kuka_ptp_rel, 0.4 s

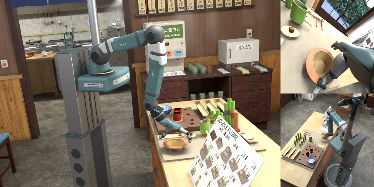R joints 5 68 126 -53 0, 457 -19 59, 3 0 -100, 100 -9 3, 96, tips 15 -37 106, 21 129 107, 4 131 108. Torso joints 861. Base. Camera 880 -1406 736, -38 88 -27, 92 37 -8

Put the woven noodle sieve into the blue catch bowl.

PTP_REL {A1 0.03, A2 2.03, A3 -1.64, A4 -0.39, A5 -0.02}
